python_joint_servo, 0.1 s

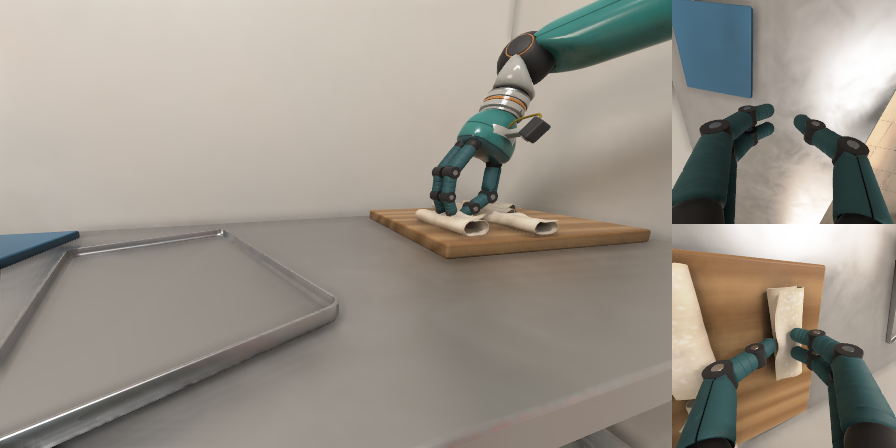R joints 111 95 -89 97 126 -70 -70, 506 -324 897, 1 42 -91, 2 91 42, 15, tips 0 -17 145, 12 15 146, -12 15 146. L joints 121 107 -79 120 104 -88 44, 442 367 982, 17 1 -99, -98 -6 -17, 21, tips 0 20 145, 12 -19 147, -12 -19 146. Torso joints 381. Base. Head -18 12. Camera 184 -29 958, 93 -30 -21, -31 -95 0
right.servo_j([1.938, 1.660, -1.545, 1.685, 2.205, -1.228, -1.220])
right.gripper.move(0.015)
right.move_thumb(0.000, -0.017, 0.145)
right.move_index(0.012, 0.015, 0.146)
right.move_middle(-0.012, 0.015, 0.146)
left.servo_j([2.114, 1.869, -1.370, 2.087, 1.812, -1.530, 0.768])
left.gripper.move(0.021)
left.move_thumb(0.000, 0.020, 0.145)
left.move_index(0.012, -0.019, 0.147)
left.move_middle(-0.012, -0.019, 0.146)
torso.move(0.381)
base.move(0.000, 0.000, 0.000)
head.move(-0.313, 0.209)

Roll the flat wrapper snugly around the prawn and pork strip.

right.gripper.move(0.018)
right.move_thumb(0.000, -0.018, 0.145)
right.move_index(0.012, 0.018, 0.146)
right.move_middle(-0.012, 0.017, 0.146)
